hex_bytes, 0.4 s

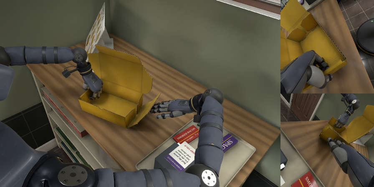R 157 704 622, -9 100 4, -89 -10 45, 30, tips 55 104 74, 27 144 97, 5 154 101, -18 145 98, -40 121 87. L -228 736 810, -27 95 16, -84 -31 44, 5, tips 15 -33 123, 18 -52 123, 4 -53 123, -12 -52 120, -27 -54 109. Base. Camera 1653, 2 66 75, 100 -3 0

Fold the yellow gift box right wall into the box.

81890B6ED8377F67F0AF18008008008008008007F27EE8298008008008098057FA800800800800800800FFF800800800800800800800800800800800800800800800800800800
